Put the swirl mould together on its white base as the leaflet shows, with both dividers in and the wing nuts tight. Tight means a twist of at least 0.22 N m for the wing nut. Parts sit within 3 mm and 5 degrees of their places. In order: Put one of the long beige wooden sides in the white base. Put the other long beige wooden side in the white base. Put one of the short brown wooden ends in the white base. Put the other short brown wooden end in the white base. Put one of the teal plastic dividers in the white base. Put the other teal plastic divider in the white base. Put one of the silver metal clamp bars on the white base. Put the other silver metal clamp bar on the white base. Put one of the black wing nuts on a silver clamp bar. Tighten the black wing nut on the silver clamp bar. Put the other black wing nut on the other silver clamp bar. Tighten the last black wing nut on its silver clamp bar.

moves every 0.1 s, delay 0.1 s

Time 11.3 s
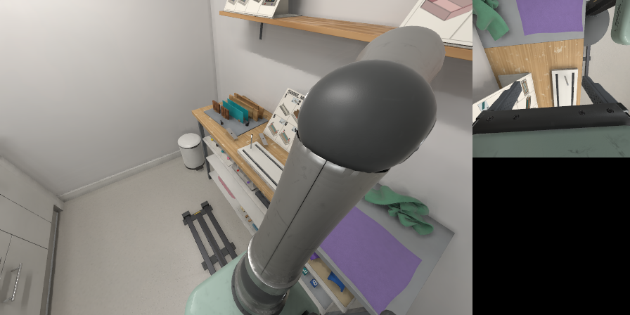C546 R589589350500600500416500445110e529525283 E467545

hold
B503500500
B510500500
B520500500
B530500500
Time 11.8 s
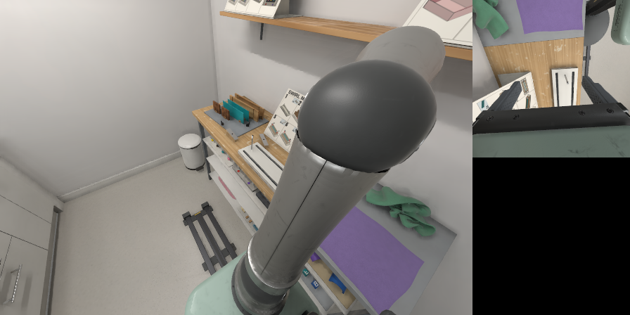C546 R589589350500600500416500445110e529525282 E467545

B539500500
B546500500
B553500500
B559501500
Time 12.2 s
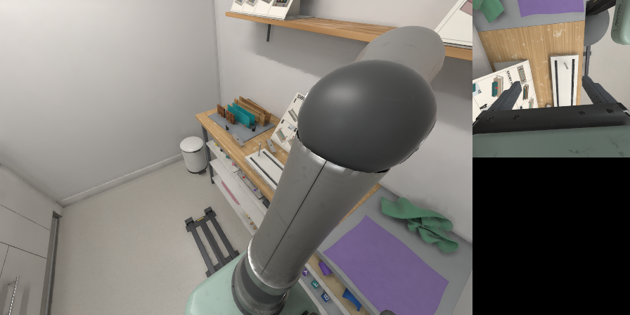C546 R589589350500600500416500445110e528525283 E467545

B563501500
B565500500
B566500500
B565500500
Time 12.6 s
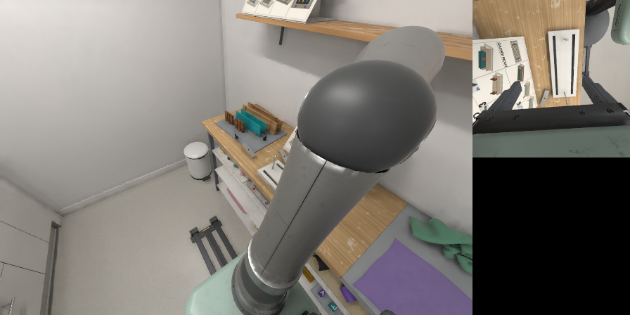C546 R589590350500600500416500445110e530525279 E467545

B563500500
B560500500
B556500500
B550500500
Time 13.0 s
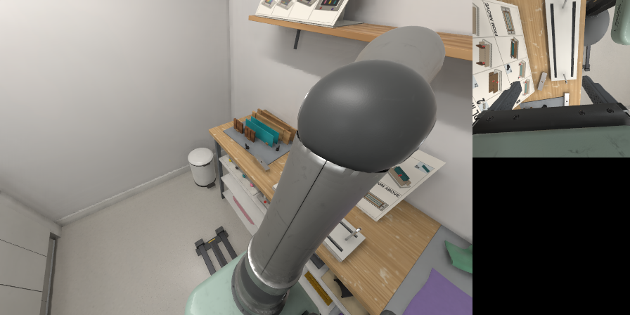C546 R589589350500600500416500445110e529525282 E467545

B542501500
B534501500
B525499500
B515499500
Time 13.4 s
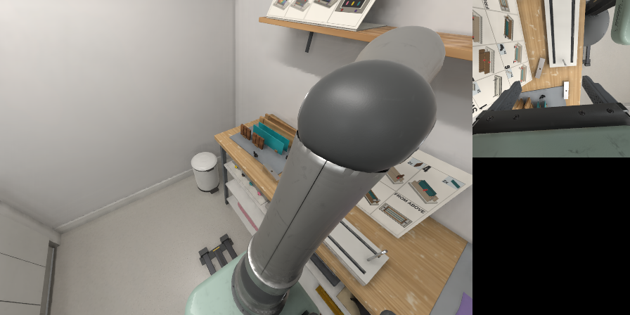C546 R589589350500600500416500445110e529525282 E467545

hold
hold
hold
hold
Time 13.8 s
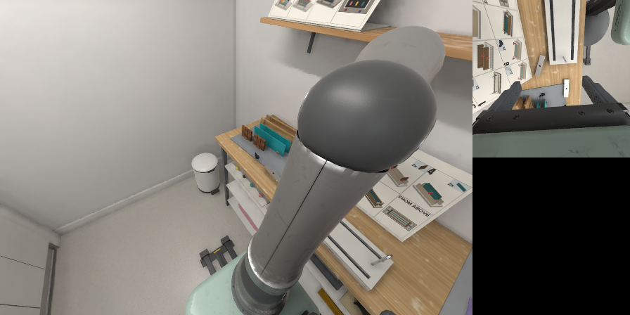C546 R589589350500600500416500445110e528525283 E467545

hold
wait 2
B506500500
B517500500
B530501500
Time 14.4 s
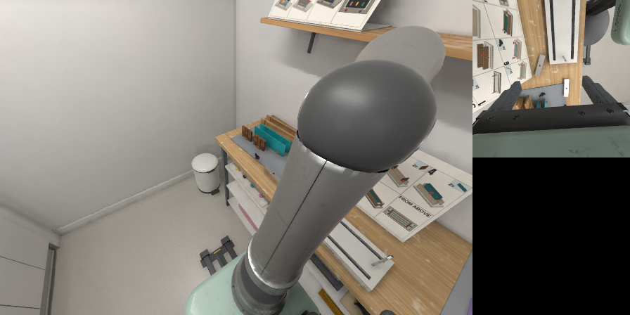C546 R589589350500600500416500445110e528525283 E467545

B541501500
B550500500
B556500500
B561500500
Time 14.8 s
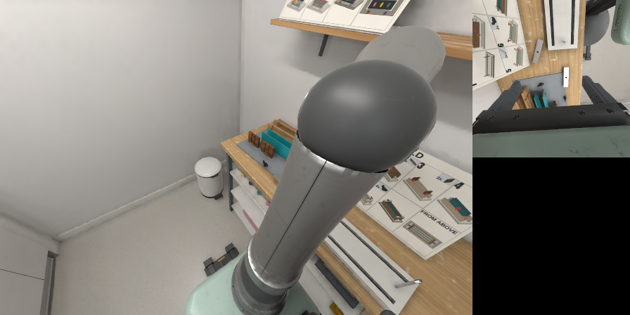C546 R589589350500600500416500445110e530525280 E467545

B562500500
B562500500
B559500500
B553500500
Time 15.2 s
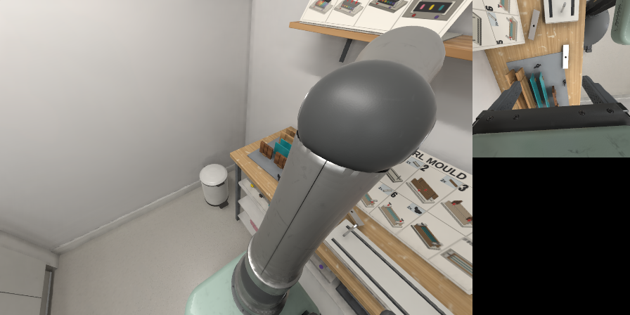C546 R589589350500600500416500445110e530525280 E467545

B545501500
B536501500
B525499500
B513499500
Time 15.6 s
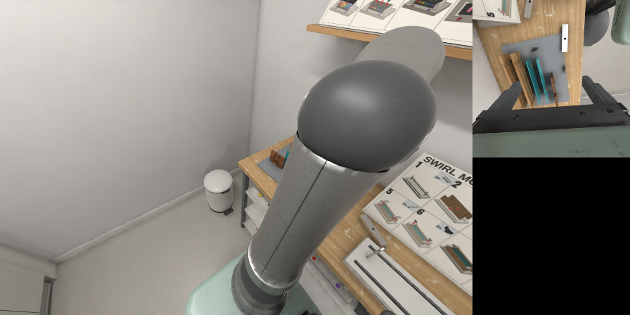C546 R589589350500600500416500445110e530525281 E467545

hold
hold
hold
hold
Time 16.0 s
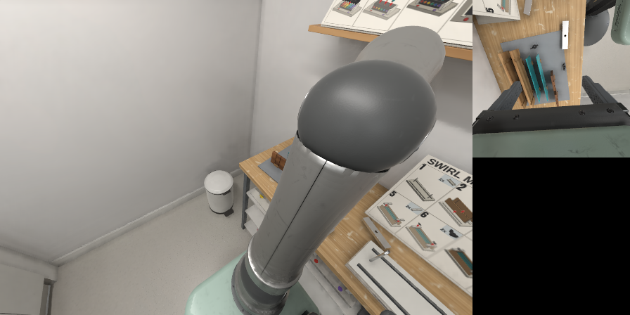C546 R589589350500600500416500445110e528525283 E467545

hold
E493500
E472501
E442503
E409504
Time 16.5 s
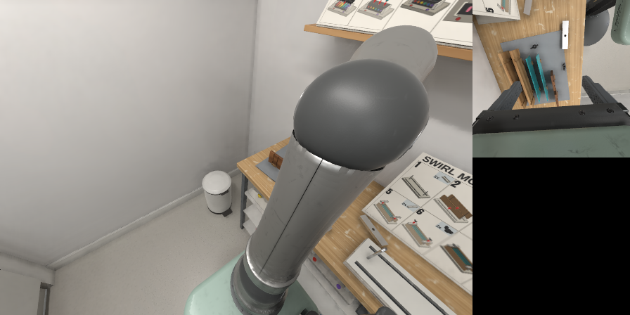C546 R584589353500600500418500442110e526525283 E465545

E382506
E363506
E356507
E361506
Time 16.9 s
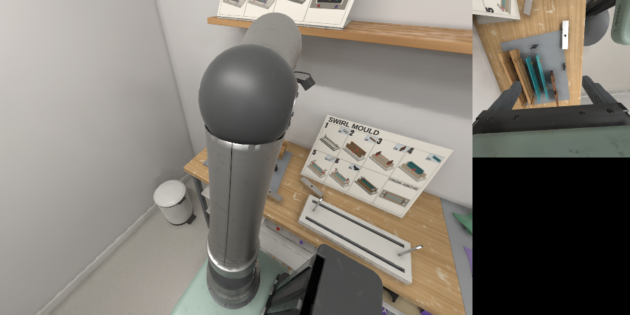C547 R519589377500600500453500412110e499525289 E438546

E377506
E404504
E439503
hold
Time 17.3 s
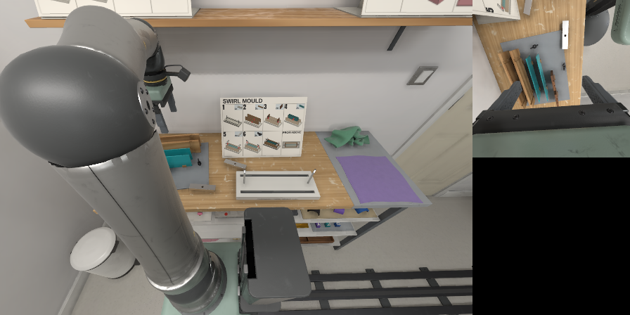C549 R443588367500600500503500400110e469524280 E409548

hold
hold
hold
hold
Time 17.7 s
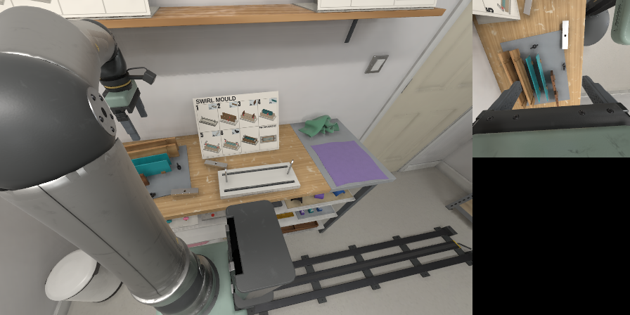C549 R423588356500600500518500402110e461524274 E400548

hold
R499503501
R497506502500500500491
R494512503
R491518505500499500490
R489524507
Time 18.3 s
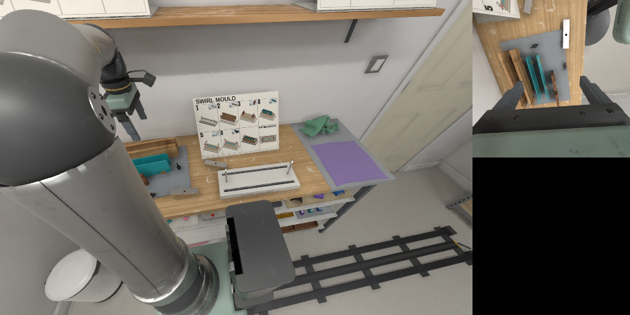C549 R422590357500600500518500402101e460524276 E400548

R487529508500499500487
R484534509500499500500
R482536512500498500489
R480534515
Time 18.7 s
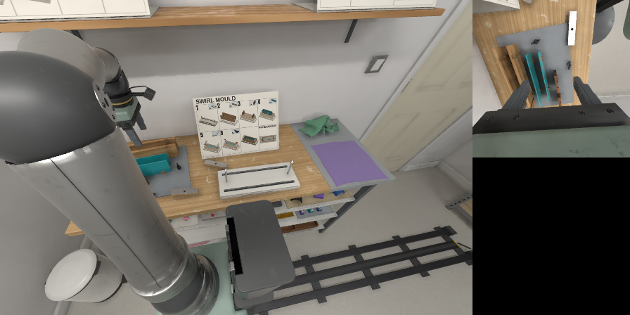C549 R415604360500600499520499402079e456526282 E400548

R478531518501498500491
R476528521
R475526523500498501491
R474523525500498501500
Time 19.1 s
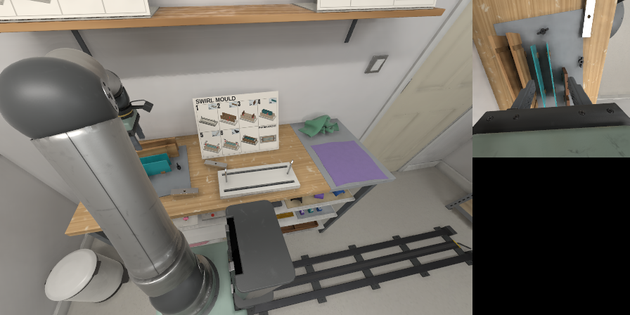C549 R405618368500600500523500403059e449531294 E400548

R474521526501498500492
R473520526501498500500
R474520525500498500495
R478521521
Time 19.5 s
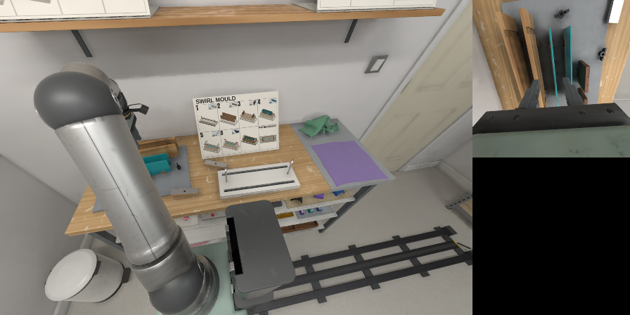C549 R394628379500600500526500403042e440540307 E400548

R483521516501499501500
R490520509501499501500
R496519503
R499515500
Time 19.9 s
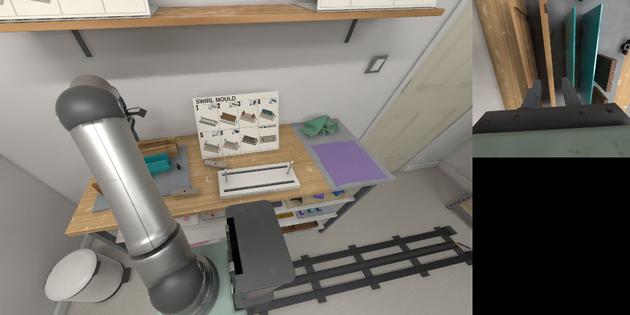C549 R386637386500600500528500404037e433549315 E400548

R500509500
R500504500
hold
hold
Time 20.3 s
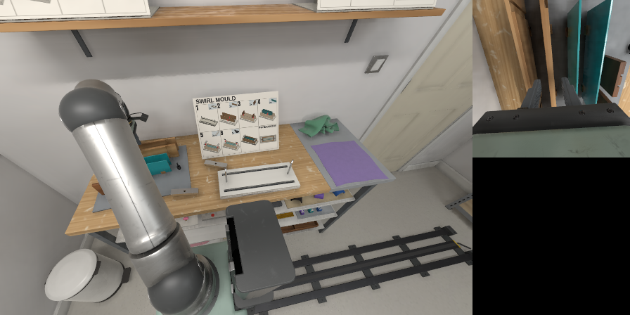C549 R386642386500600500528500404037e432550317 E400548

R500500500
R500501500
R500502500
R500505500
R501508500
